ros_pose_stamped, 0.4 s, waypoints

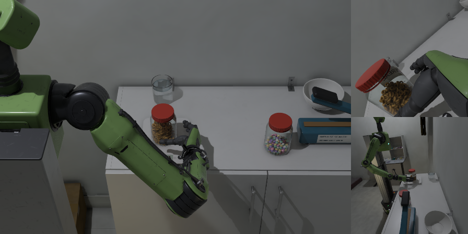R 416 -356 76, 61 71 -36, 75 -66 -2, 96, tips 15 -13 123, 21 106 124, 4 106 126, -13 107 121. Camera -877 -437 1401, 72 4 -69, 3 -100 -3
pose: {position: {x: 0.4158, y: -0.3557, z: 0.0763}, orientation: {x: -0.754, y: -0.336, z: -0.510, w: 0.243}}
gripper: {position: 0.0960}
thumb: {thumb_x: 0.0147, thumb_y: -0.0125, thumb_z: 0.1225}
index: {index_x: 0.0208, index_y: 0.1062, index_z: 0.1240}
middle: {middle_x: 0.0042, middle_y: 0.1060, middle_z: 0.1257}
ring: {ring_x: -0.0126, ring_y: 0.1069, ring_z: 0.1214}

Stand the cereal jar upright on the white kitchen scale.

pose: {position: {x: 0.3991, y: -0.3984, z: 0.1116}, orientation: {x: -0.725, y: -0.395, z: -0.488, w: 0.284}}
thumb: {thumb_x: 0.0152, thumb_y: -0.0131, thumb_z: 0.1227}
index: {index_x: 0.0204, index_y: 0.1069, index_z: 0.1241}
middle: {middle_x: 0.0043, middle_y: 0.1062, middle_z: 0.1257}
ring: {ring_x: -0.0126, ring_y: 0.1071, ring_z: 0.1213}
